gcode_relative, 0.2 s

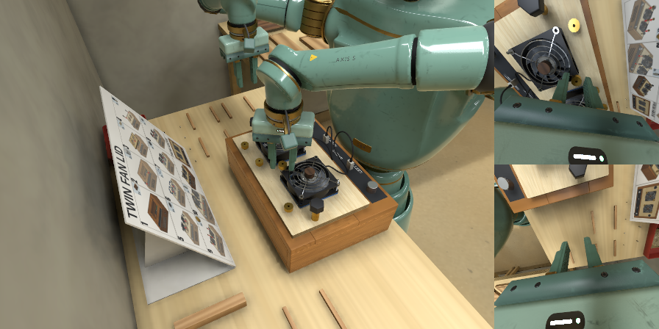R 354 -255 204, 0 0 -100, 94 -33 0, 29. L 484 -6 166, 0 0 -100, 59 -81 0, 27. Base. Camera 843 323 660, -44 -55 -71, -74 67 -6

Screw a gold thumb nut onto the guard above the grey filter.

T2 G91 G1 X0.3 Y0.1 Z0.3 A0.0 B0.0 C0.1 S0.0
